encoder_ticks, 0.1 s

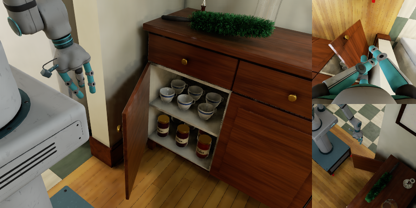R joints -46 19 40 103 -41 21 17, 410 236 658, 17 -16 -97, 38 92 -8, 40, tips 0 35 159, 20 18 190, -24 13 190. Camera -44 -371 1130, 68 45 -58, 58 -81 5
1521,2269,2507,3225,1585,2291,2242,40,0,35,159,20,18,190,-24,13,190

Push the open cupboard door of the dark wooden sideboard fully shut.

1561,2258,2616,3149,1434,2305,2432,40,0,36,159,20,17,190,-23,12,190
